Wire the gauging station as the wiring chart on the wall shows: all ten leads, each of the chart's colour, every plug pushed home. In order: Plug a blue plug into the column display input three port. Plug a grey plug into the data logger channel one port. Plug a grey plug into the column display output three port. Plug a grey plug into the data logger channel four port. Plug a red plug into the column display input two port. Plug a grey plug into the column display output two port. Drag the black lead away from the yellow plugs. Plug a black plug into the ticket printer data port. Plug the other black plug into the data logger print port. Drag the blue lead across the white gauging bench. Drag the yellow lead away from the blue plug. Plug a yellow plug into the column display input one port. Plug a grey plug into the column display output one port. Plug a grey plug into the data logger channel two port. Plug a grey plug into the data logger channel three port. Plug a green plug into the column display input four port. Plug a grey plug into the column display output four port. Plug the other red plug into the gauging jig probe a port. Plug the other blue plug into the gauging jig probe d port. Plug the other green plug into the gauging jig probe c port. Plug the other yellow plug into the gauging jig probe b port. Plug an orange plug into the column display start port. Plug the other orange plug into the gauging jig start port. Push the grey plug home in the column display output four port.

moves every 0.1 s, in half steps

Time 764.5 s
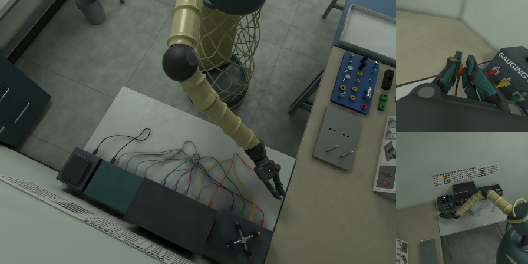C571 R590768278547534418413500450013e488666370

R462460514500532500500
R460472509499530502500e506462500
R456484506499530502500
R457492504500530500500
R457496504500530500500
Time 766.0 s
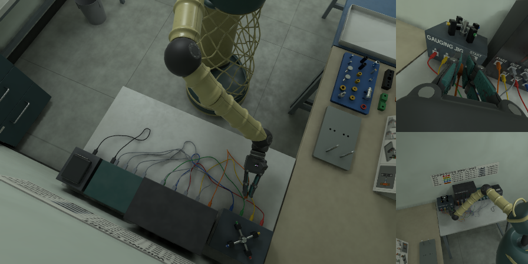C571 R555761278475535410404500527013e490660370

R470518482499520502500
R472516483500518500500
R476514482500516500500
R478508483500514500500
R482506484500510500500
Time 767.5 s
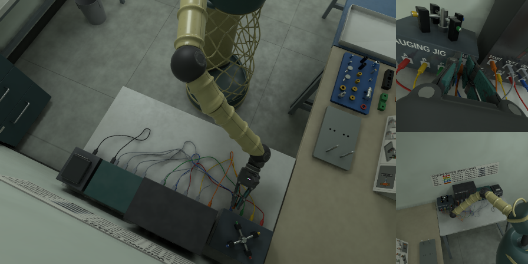C571 R544766267459534416410500544013e494668369

hold
hold
R500498500
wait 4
R502500501
R501500498
R499498496
R498498493
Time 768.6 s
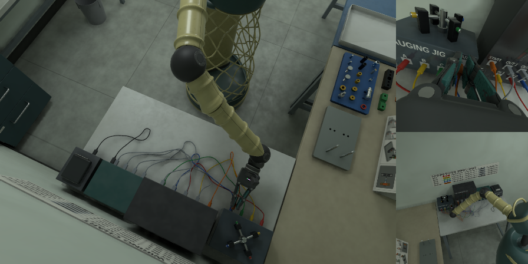C571 R544766266459534416410500544013e494668369

R498498493
R499498496498500499500
hold
hold
R498498493
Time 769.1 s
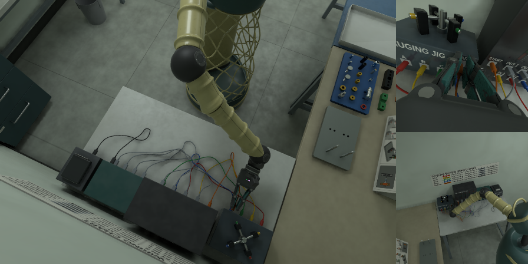C571 R544766266458534416410500544013e494668369

R495498490
R493498488
R494498486
R494500486498500501500
R494500486
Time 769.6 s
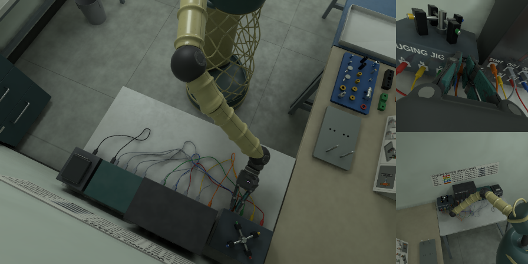C571 R543766264458535416410500544013e494669369

hold
hold
R498500493
R499498498
R500498500
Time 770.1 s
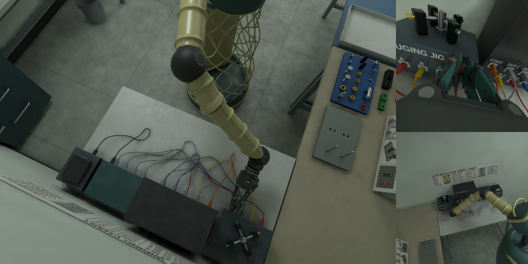C571 R543766264459534416410500544013e494669369

R501498502
hold
hold
R501498502500500500515
R501498502500500500512
hold
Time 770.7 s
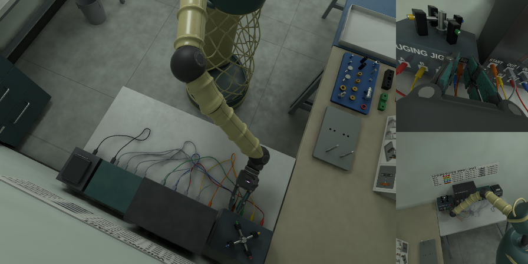C571 R543766264459534416410500544025e494668369

hold
R504496507
R509490517
R514480529
R516472538
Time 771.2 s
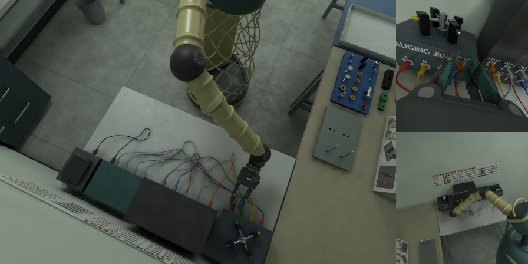C571 R545764268459534416410500544025e493666369

R511476533
R505490516
hold
hold
hold
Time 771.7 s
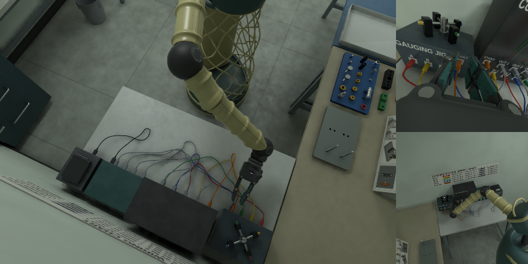C571 R546761272459534416410500544025e492664370

R499474523505500497500
R494452546512498493500
R489436557517496493500
R482438559519496493500
R474444557519496491500
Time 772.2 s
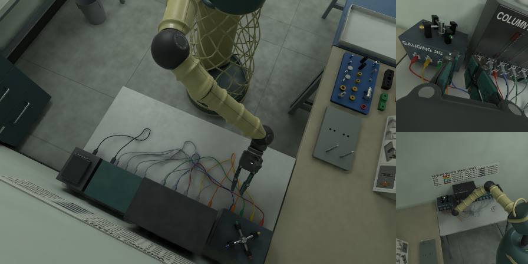C571 R544749283463545419409500542025e479652372

R461458553519496491500e418448527
R441472549519498491500
R425486546519500491500
R418492544519502491500
R418494542521502492500
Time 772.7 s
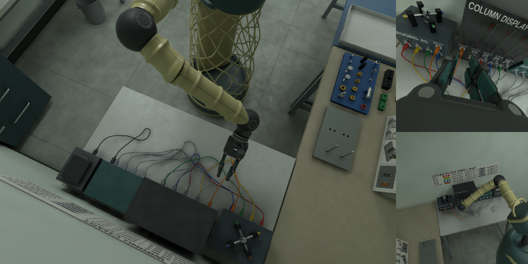C571 R528743296468561427408500540025e455642381

R418492542521500492500
R418492544519500491500
R418494544519500491500
R418494544521500492500
R420494544521502492500
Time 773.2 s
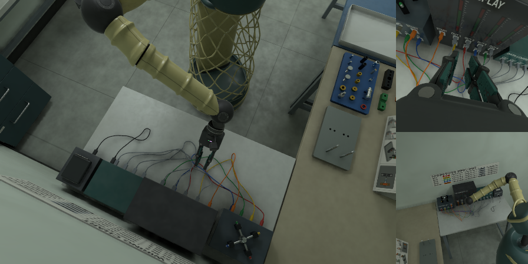C571 R506741307474576440408500540025e430640395

R420494544521502492500
R421500539522500490500
R419506532522500490500
R418520523521500492500
R420532515521500492500
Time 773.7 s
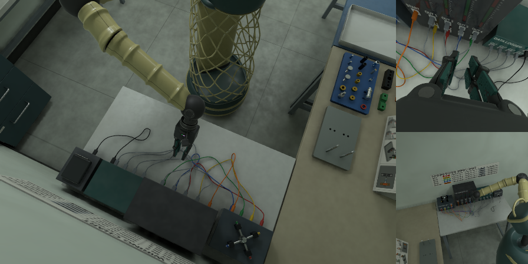C571 R484742316481588456408500540025e410645412

R421536513522502490500
R423534514522502490500
R425534513519500491500
R428534509519500493500
R433532509517500493500
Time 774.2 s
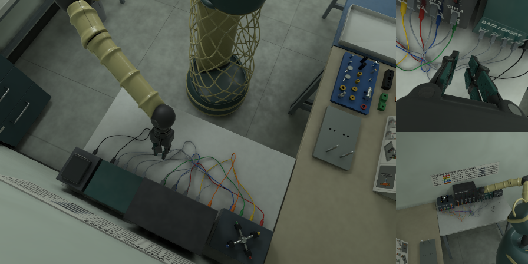C571 R463752319488596474408500540025e401651421

R436528510517500493500
R440526511516500495500
R443524510514500494500
R450522506512500493500
R455520503512500495500
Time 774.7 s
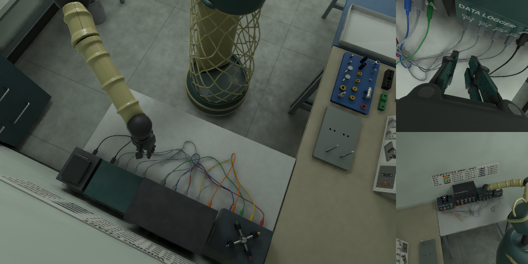C571 R447760321495599487408501540025e398655425

R461516498509500499500
R467516492504500499500
R472514487
R477510485
R482508484
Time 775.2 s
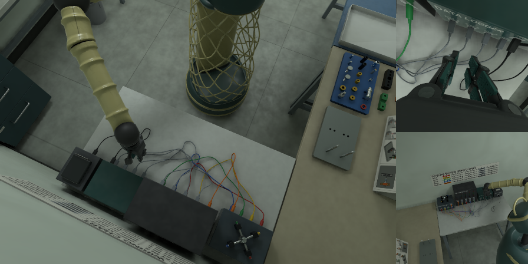C571 R437764318497600492408500540025e399655424

R487506488e508508488
R487506488
R490504491
R497500495
hold
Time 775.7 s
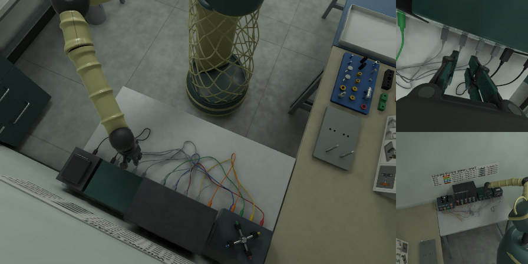C571 R433766314497600492408500540025e400655422

hold
hold
hold
hold
R507500504
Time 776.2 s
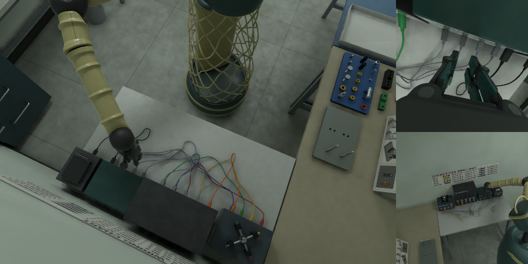C571 R433766314497600492408500540025e400655422

R509500505
R507498504
hold
hold
hold
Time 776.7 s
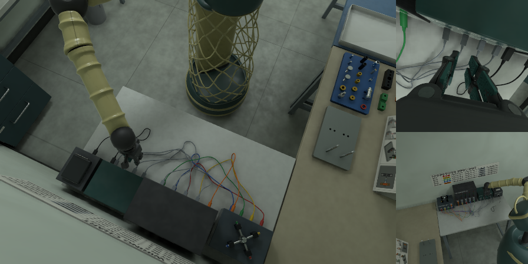C571 R434766315496600492408500540025e400655422

R504500501502506501500
R506498500502512501500
R509496499500518500500
R511494499500522500500
R513490498500526500500
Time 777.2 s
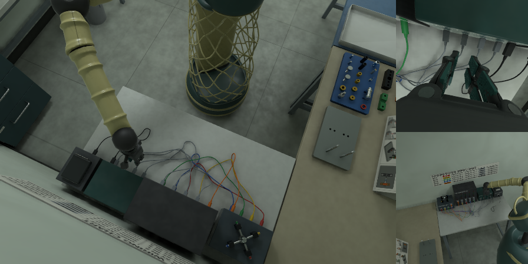C571 R436765314495600493414500551025e401654421

R516490496500530500500
R516490496500532500500
R516490496500532500500
R515490498500530500500
R513490498500530500500
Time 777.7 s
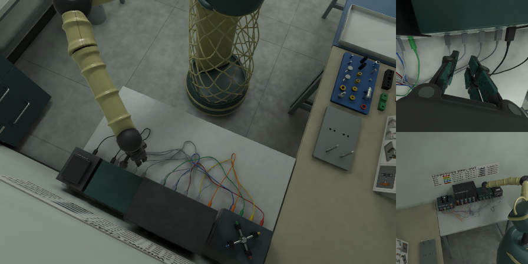C571 R440762313493600494432500573025e404652418

R511492497500528500500
R511492497500526500500
R511494497500524500500
R511494497500522500500
R509494499500520500500
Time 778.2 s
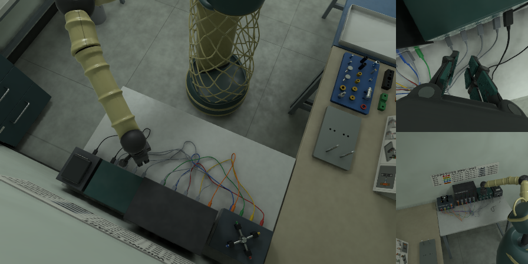C571 R443759312492600496452500587025e406650415

R507494498500518500500
hold
hold
hold
hold
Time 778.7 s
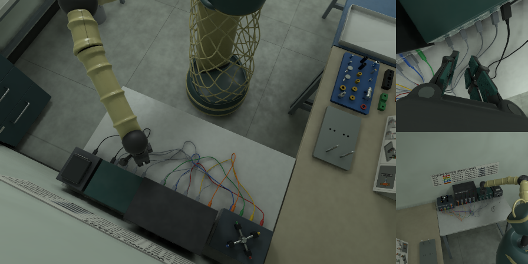C571 R444759312492600496459500591025e407650414

hold
R496500499
R496500499
R498498499
hold
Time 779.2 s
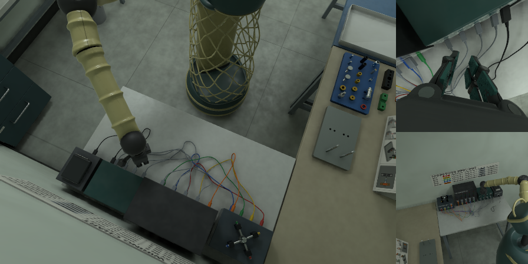C571 R442759311492600496459500591025e407650414

hold
hold
R509494505497498503505
R513492506496494507500
R517490507493490510500
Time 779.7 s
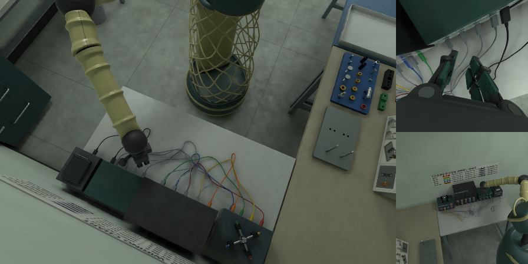C571 R443759311490599495457501590030e407649415

R519488508491488514497
R522484511488486517500
R526482512488484519500
R529482513487482521500
R531480514485482523500
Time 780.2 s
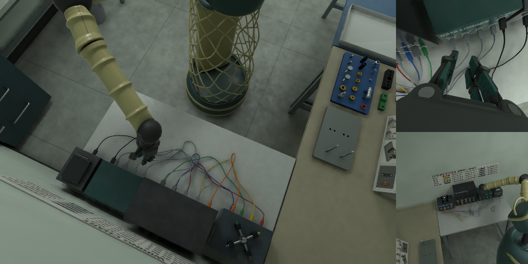C571 R449755314476595482444502583027e406646416

R531482514484480524500
R530482511485480523500
R528486504485480523500
R525494499483480522500
R524504489480482519500
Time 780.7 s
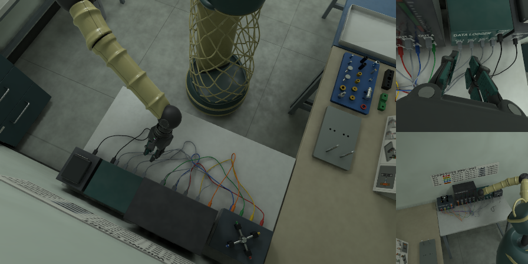C571 R457750316462584462430500571027e407644415

R521512479478482516500e513508483
R518516474478482516500
R522516475479482514500
R528510477477482514500
R529508482479482514500
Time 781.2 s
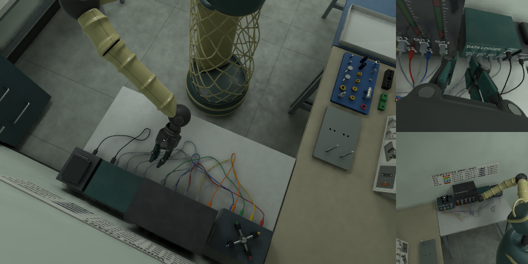C571 R462754309459568440419502558027e413645409

R526506483479484513500
R524508482481486513500
R522510484484486512500
R518508482484486510500
R509510484484488510500
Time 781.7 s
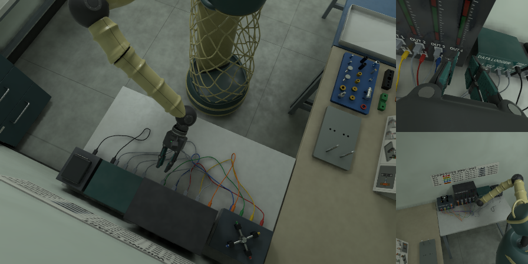C571 R469756304461553424411501546027e418647403

R509510484484490510500
R508512481487492509500
R504512480489494507500
R500512481490496505500
R495512482491498503500
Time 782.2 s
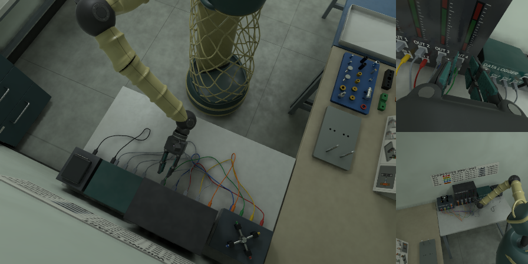C571 R470760299463541416408500540027e423651399

R493512481493500504500
R493512483493500502500
R496510484493500502500
R497508489495500503500
R500504494
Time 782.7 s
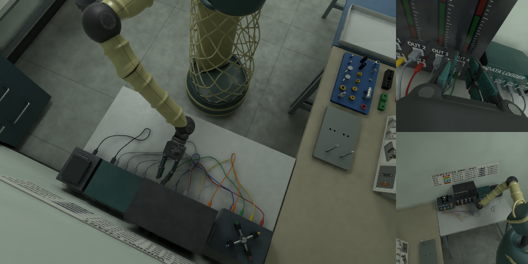C571 R468763294462535414408500540027e427654395

hold
hold
hold
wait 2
R504496501
hold
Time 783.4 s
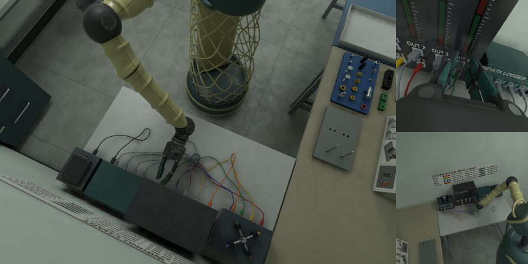C571 R468763294462534414408500540027e427654395

hold
hold
R499502498
R498506493
R497508489
R497508489
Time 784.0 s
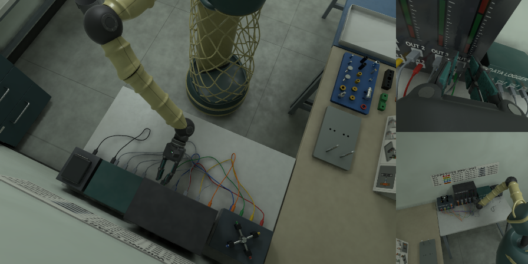C571 R467764292462534414408500540027e428655394

R497508491
R497506491
hold
hold
hold
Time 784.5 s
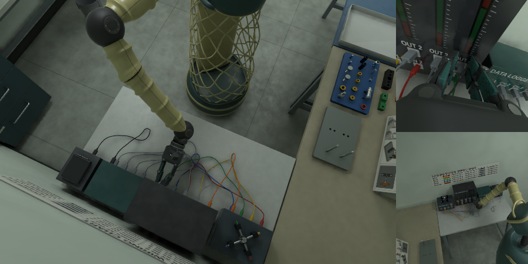C571 R467766290462534414408500540027e429656393

hold
R502500501500500500481
hold
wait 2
R500498500
R499498498
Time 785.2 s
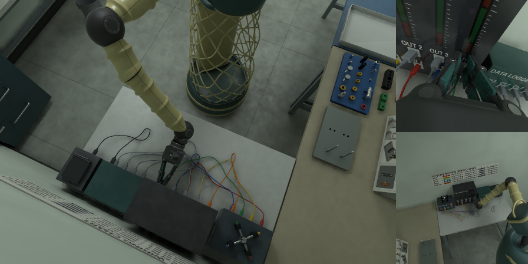C571 R467766290462535414408500540015e429656393

R499498496
R498498493
R496498493498500501500
R497498491
R495498490
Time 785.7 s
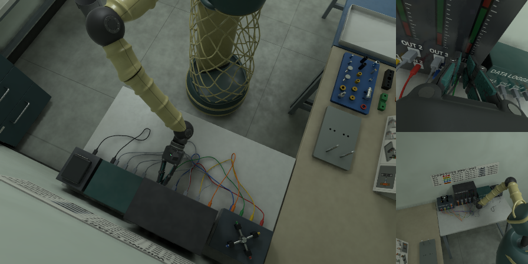C571 R467766290463535414408500540015e429656394

hold
hold
R496498493
R499498496
R501498498
R500498500498502501514
